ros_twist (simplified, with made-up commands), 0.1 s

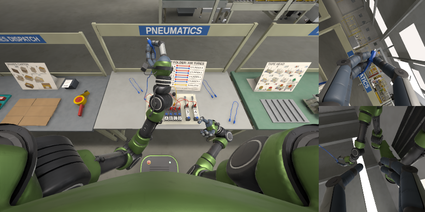R 292 -237 367, -24 77 59, -97 -25 -7, 39, tips 0 -29 145, 12 28 147, -12 27 146. L 531 28 682, 92 33 22, -2 -52 86, 2, tips 0 10 144, 12 -11 147, -12 -8 146. Base. Head 0 60. Camera 99 -1 937, 50 0 -87, 0 -100 0

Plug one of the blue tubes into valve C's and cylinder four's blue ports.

right_twist: {linear: {x: 0.000, y: 0.000, z: 0.000}, angular: {x: 0.00, y: 0.00, z: 0.00}}
right_gripper: {position: 0.040}
right_thumb: {thumb_x: 0.000, thumb_y: 0.000, thumb_z: 0.000}
right_index: {index_x: 0.000, index_y: 0.000, index_z: 0.000}
right_middle: {middle_x: 0.000, middle_y: 0.000, middle_z: 0.000}
left_twist: {linear: {x: 0.000, y: 0.000, z: 0.000}, angular: {x: 0.00, y: 0.00, z: 0.00}}
left_gripper: {position: 0.000}
left_thumb: {thumb_x: 0.000, thumb_y: 0.000, thumb_z: 0.000}
left_index: {index_x: 0.000, index_y: 0.000, index_z: 0.000}
left_middle: {middle_x: 0.000, middle_y: 0.000, middle_z: 0.000}
cmd_vel: {linear: {x: 0.000, y: 0.000}, angular: {z: 0.00}}
head: {pan: 0.00, tilt: 0.00}
